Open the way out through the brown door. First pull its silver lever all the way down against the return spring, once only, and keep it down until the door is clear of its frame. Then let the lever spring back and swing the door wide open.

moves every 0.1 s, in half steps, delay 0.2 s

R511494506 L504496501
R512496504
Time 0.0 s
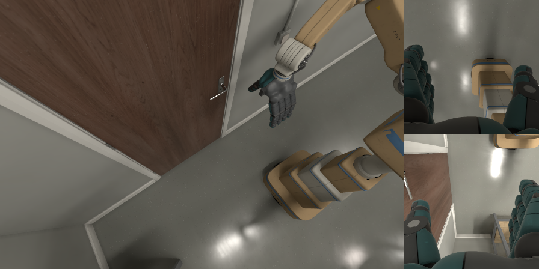C568 R560669353499600500555500417156t500404681i543593684m514593684r486593684l457593684e625583404 L611733157500600500445500583156t500597680i543407683m514407683r486407683l457407683e684677196

R509500502496498502500
R505506497490492503500
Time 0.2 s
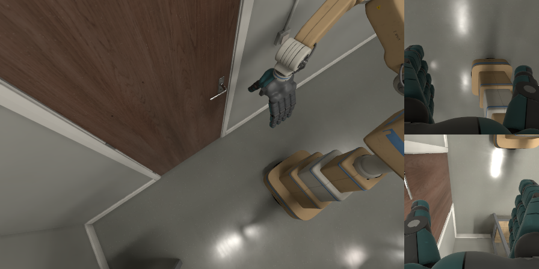C568 R561669353500600500555500417156t500404681i543593684m514593684r486593684l457593684e625583404 L611733157500600500445500583156t500597680i543407683m514407683r486407683l457407683e684677196

R502514491488488503500
R498522483483484505500
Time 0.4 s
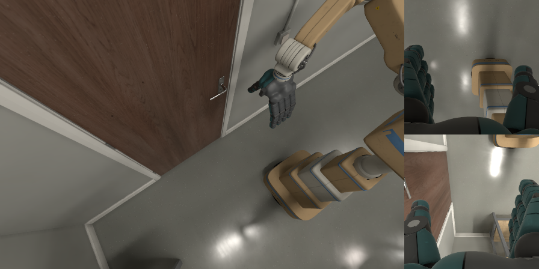C568 R560670352499600497557498418156t500404681i543593684m514593684r486593684l457593684e625584405 L611733157500600500445500583156t500597680i543407683m514407683r486407683l457407683e684677197

R494526475477480507500
R489530471471478511500
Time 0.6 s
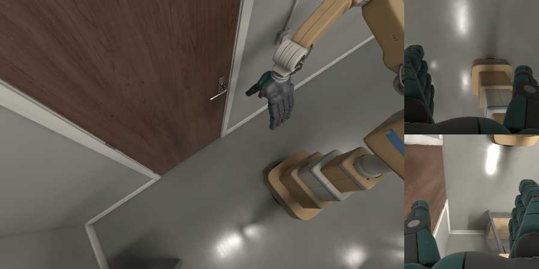C568 R559672351498600494560496420156t500404681i543593684m514593684r486593684l457593684e624586406 L611733157500600500445500583156t500597680i543407683m514407683r486407683l457407683e684677197

R483532469469476517500
R480532467466476521500
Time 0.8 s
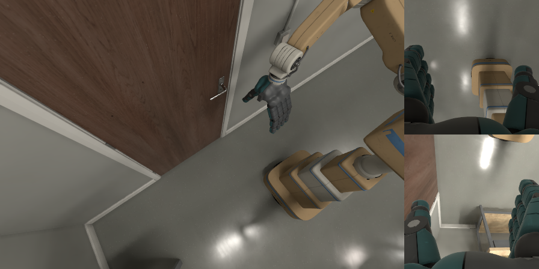C568 R557676346497598482568489427156t500404681i543593684m514593684r486593684l457593684e624587406 L611733157500600500445500583156t500597680i543407683m514407683r486407683l457407683e684677197

R476530466463476527500e501566528
R472530468464478533500e505566529
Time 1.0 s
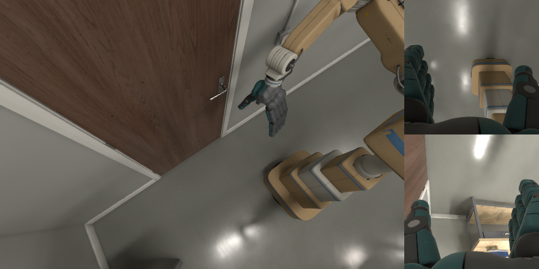C568 R553680342493595470575485435156t500404681i543593684m514593684r486593684l457593684e623592409 L611733157500600500445500583156t500597680i543407683m514407683r486407683l457407683e684677197

R470528474465480538500
R465524480467484542500
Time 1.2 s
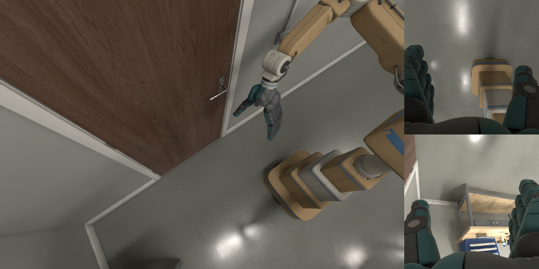C568 R550683338489591460580485442156t500404681i543593684m514593684r486593684l457593684e623599412 L611733157500600500445500583156t500597680i543407683m514407683r486407683l457407683e684677196

R461520492470490548500
R458522505475496551500
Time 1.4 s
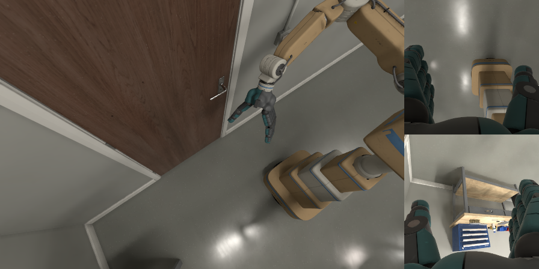C568 R544688334478580444588491453156t500404681i543593684m514593684r486593684l457593684e624605415 L611733157500600500445500583156t500597680i543407683m514407683r486407683l457407683e684677196

R457522519482502552500
R458524533488508554500
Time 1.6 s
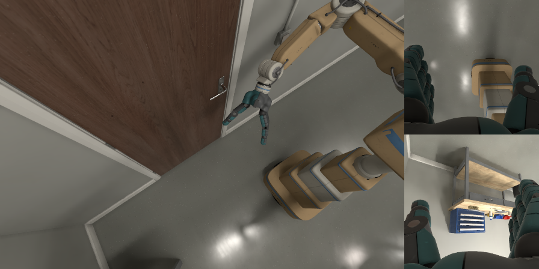C568 R538691333467569436590502456156t500404681i543593684m514593684r486593684l457593684e626615418 L611733157500600500445500583156t500597680i543407683m514407683r486407683l457407683e684677196

R462526549495514555500
R467530561502520550500
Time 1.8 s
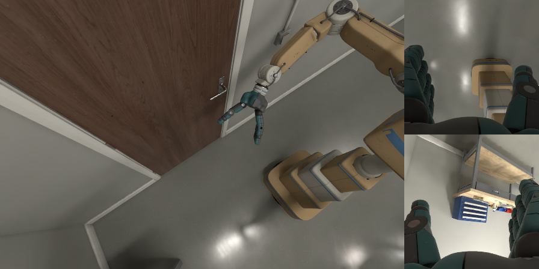C568 R534693334457560433588513455156t500404681i543593684m514593684r486593684l457593684e629625421 L611733157500600500445500583156t500597680i543407683m514407683r486407683l457407683e684677196

R475534574508526545500
R484540584513530541500
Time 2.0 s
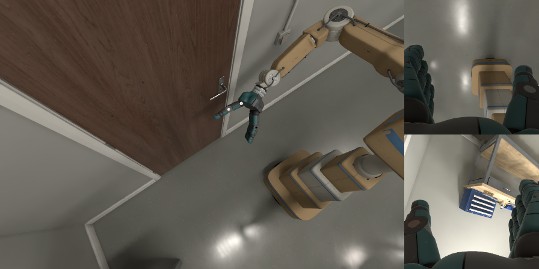C568 R527698340439546435579534449156t500404681i543593684m514593684r486593684l457593684e634634424 L611733157500600500445500583156t500597680i543407683m514407683r486407683l457407683e684676196

R494542592518530535500
R504546595523532529500
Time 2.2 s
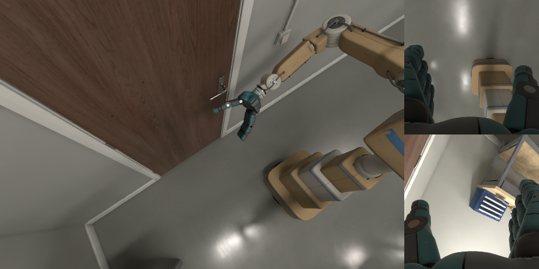C568 R524703349426537444567548443156t500404681i543593684m514593684r486593684l457593684e639644425 L611733157500600500445500583156t500597680i543407683m514407683r486407683l457407683e684676196

R513550594525532523500
R521552590526530515500
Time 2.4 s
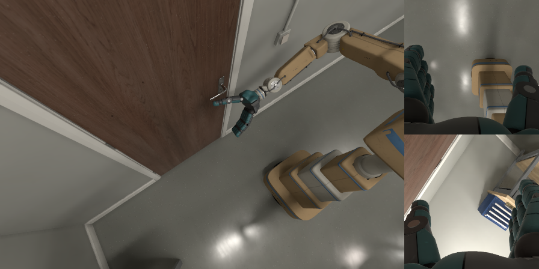C568 R523707356418532452557557441156t500404681i543593684m514593684r486593684l457593684e644652425 L611733157500600500445500583156t500597680i543407683m514407683r486407683l457407683e684676196

R524546580525528510500
R527542569522526507500
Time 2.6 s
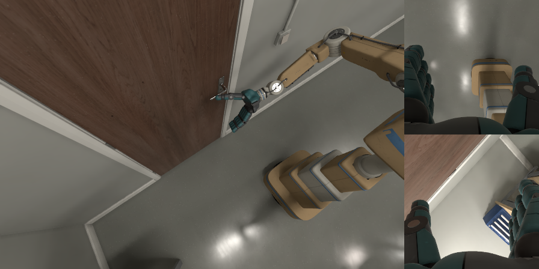C568 R524714369409528469541570442156t500404681i543593684m514593684r486593684l457593684e650658425 L611733157500600500445500583156t500597680i543407683m514407683r486407683l457407683e684676196

R527538559519522505500
R526530548517518501500
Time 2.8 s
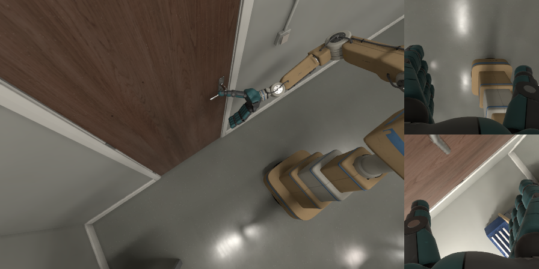C568 R525718376406527478535575444156t500404681i543593684m514593684r486593684l457593684e655663424 L611733157500600500445500583156t500597680i543407683m514407683r486407683l457407683e684676196

R521522534513514500500
R515512522508508499500
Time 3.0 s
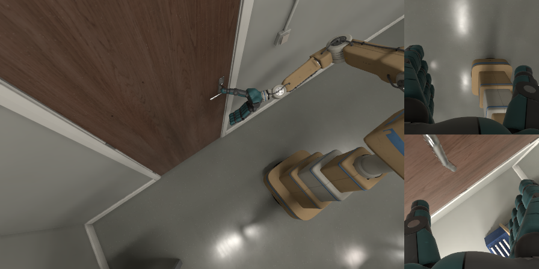C568 R529724384404527490528581449156t500404681i543593684m514593684r486593684l457593684e659667423 L611733157500600500445500583156t500597680i543407683m514407683r486407683l457407683e684676196

R510504510503504500500
hold
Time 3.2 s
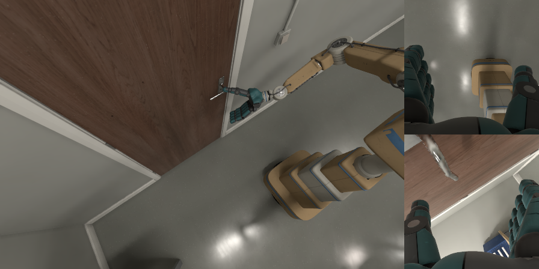C568 R530727387404527496526583451156t500404681i543593684m514593684r486593684l457593684e661669423 L611733157500600500445500583156t500597680i543407683m514407683r486407683l457407683e684676196

hold
hold
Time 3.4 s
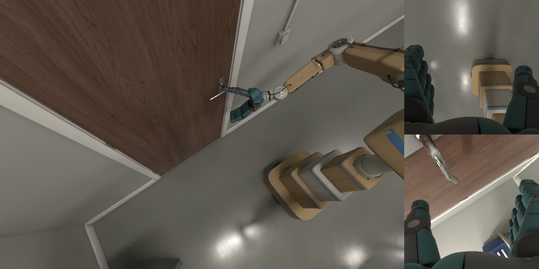C568 R531727388404527497526584452156t500404681i543593684m514593684r486593684l457593684e662670423 L611733157500600500445500583156t500597680i543407683m514407683r486407683l457407683e684676196

hold
R504494501
R506492499
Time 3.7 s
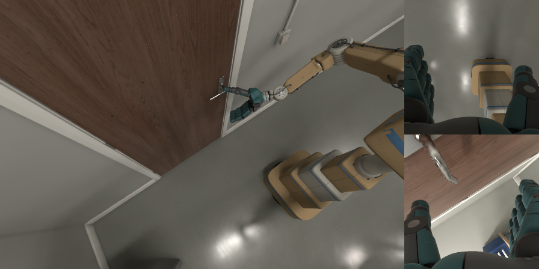C568 R531727388404527497525584451156t500404681i543593684m514593684r486593684l457593684e662670422 L611733157500600500445500583156t500597680i543407683m514407683r486407683l457407683e684676196

R506492499
hold
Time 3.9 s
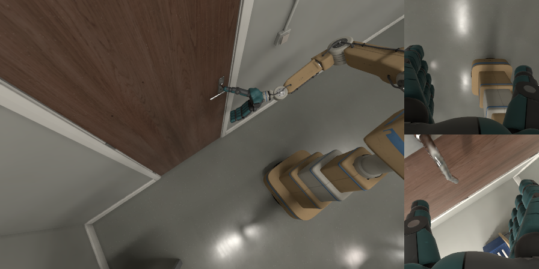C568 R531727388404527497525583451156t500404681i543593684m514593684r486593684l457593684e662670423 L611733157500600500445500583156t500597680i543407683m514407683r486407683l457407683e684676196

hold
R503496502506506502500t500501500i500499500m500499500r500499500l500499500
